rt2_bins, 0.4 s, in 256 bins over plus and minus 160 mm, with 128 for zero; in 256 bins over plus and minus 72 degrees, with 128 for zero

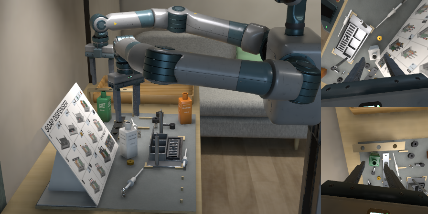R 787 -301 1028, 0 0 -100, -98 20 0, 68. L 635 32 1016, 0 0 -100, 73 68 0, 68. Base. Camera 406 1586 1661, 6 -93 -37, -100 -7 -1

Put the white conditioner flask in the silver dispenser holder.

0 128 128 128 128 128 128 120 128 129 90 128 128 128 119 128 128 128
